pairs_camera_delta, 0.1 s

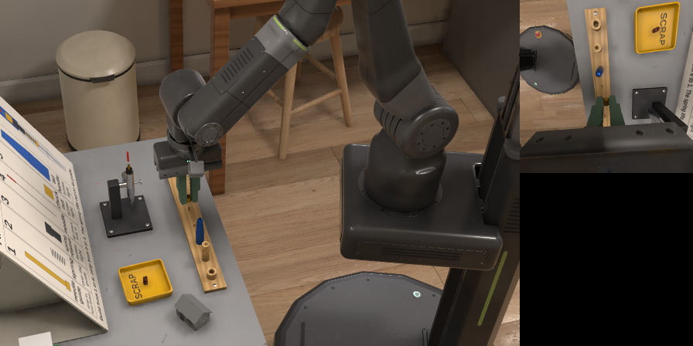R -129 40 1560, -5 73 69, -95 18 -25, 10. Camera 1991, 5 -73 -69

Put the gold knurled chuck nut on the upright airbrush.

position x=-23 y=-37 z=-26 rotation rx=+1.2 ry=-17.4 rz=-16.5 grip=-10
